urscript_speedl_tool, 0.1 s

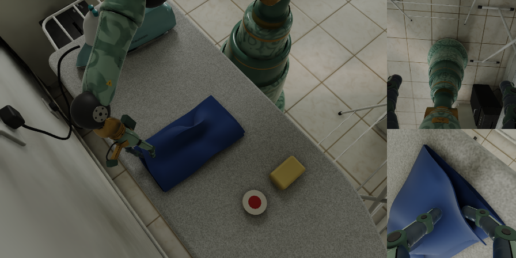R -97 618 172, 46 86 -23, -85 50 15, 17, tips 0 -14 96, 0 14 96. L 468 389 416, 0 100 0, -77 0 -63, 83, tips 0 50 96, 0 -49 97. Camera 1533, 1 94 35, 100 -1 0

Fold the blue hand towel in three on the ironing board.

speedl(in_tool([-0.004, 0.067, -0.053, -0.09, 0.27, 0.13]), a=5) # right
rq_move(204) # right
set_thumb([0.000, 0.000, 0.000]) # right
set_index([0.000, 0.000, 0.000]) # right
speedl(in_tool([0.000, 0.000, 0.000, 0.00, 0.00, 0.00]), a=5) # left
rq_move(0) # left
set_thumb([0.000, 0.000, 0.000]) # left
set_index([0.000, 0.000, 0.000]) # left
